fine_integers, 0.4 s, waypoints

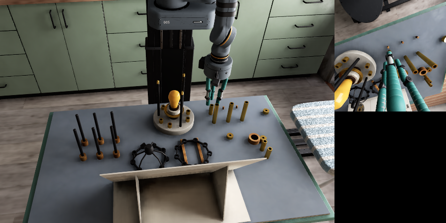R 400 158 86, 0 0 -100, -49 87 0, 30. Base. Camera 1279 -61 863, -72 3 -69, 3 100 1
40041,15776,8622,-7992,30342,-35,3000,0,0,0

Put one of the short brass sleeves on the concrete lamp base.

40043,15775,5688,-7984,30342,-36,2997,1,-5,0
